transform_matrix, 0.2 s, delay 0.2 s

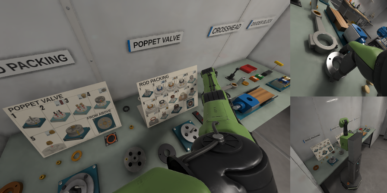R 356 -724 23, 0 1 -100, -75 -66 -1, 90, tips 15 -5 125, 22 100 125, 4 100 125, -13 95 122. Base. Head -26 49. Camera 120 -35 600, 59 -29 -75, -44 -90 0
matrix: 0.662 -0.750 0.003 0.356 -0.750 -0.662 0.006 -0.724 -0.002 -0.006 -1.000 0.023; gripper: 0.090; thumb: 0.015 -0.005 0.125; index: 0.022 0.100 0.125; middle: 0.004 0.100 0.125; ring: -0.013 0.095 0.122
base: 0.000 0.000 0.000
head: -0.451 0.849

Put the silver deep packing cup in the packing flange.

matrix: 0.655 -0.755 -0.002 0.357 -0.755 -0.655 -0.001 -0.725 0.000 0.002 -1.000 0.027; gripper: 0.075; thumb: 0.017 0.031 0.126; index: 0.020 0.077 0.127; middle: 0.004 0.088 0.125; ring: -0.012 0.090 0.122
base: 0.000 0.000 0.001
